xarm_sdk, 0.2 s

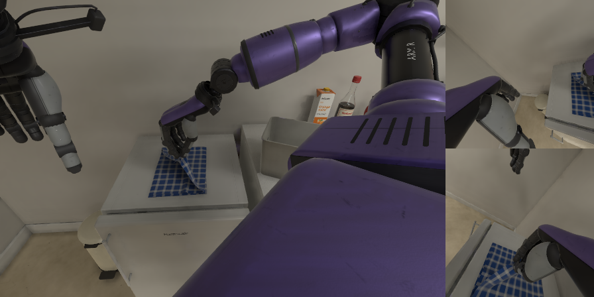R 652 -444 143, 2 2 -100, 86 51 2, 0, tips 27 77 214, 36 99 219, 7 97 217, -22 95 213, -49 99 191. L 654 -108 349, 0 0 -100, -100 0 0, 168, tips 26 18 216, 37 -182 218, 7 -183 219, -22 -184 213, -49 -181 180. Head -49 34. Camera 117 -67 610, 53 -62 -57, -75 -66 1
right.set_servo_cartesian([652.3, -444.3, 143.0, 178.6, -0.4, 120.7])
right.set_gripper_position(0)
right.move_thumb(26.5, 77.1, 214.5)
right.move_index(36.1, 99.4, 219.0)
right.move_middle(7.2, 96.6, 217.4)
right.move_ring(-22.3, 95.0, 212.6)
right.move_little(-48.7, 98.7, 191.2)
left.set_servo_cartesian([654.5, -108.2, 349.2, 179.9, 0.1, -90.0])
left.set_gripper_position(850)
left.move_thumb(26.2, 18.5, 216.2)
left.move_index(36.9, -182.4, 218.3)
left.move_middle(7.0, -182.9, 219.3)
left.move_ring(-21.9, -184.0, 212.7)
left.move_little(-49.1, -180.8, 180.0)
head.move(-48.9, 34.4)

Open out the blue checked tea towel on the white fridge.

right.set_servo_cartesian([646.3, -474.8, 144.7, 180.0, 0.3, 116.8])
right.set_gripper_position(2)
right.move_thumb(29.6, 97.8, 205.9)
right.move_index(35.3, 84.1, 213.6)
right.move_middle(7.4, 92.2, 215.6)
right.move_little(-48.6, 99.1, 191.2)
left.set_servo_cartesian([654.3, -107.7, 349.7, 180.0, 0.0, -90.0])
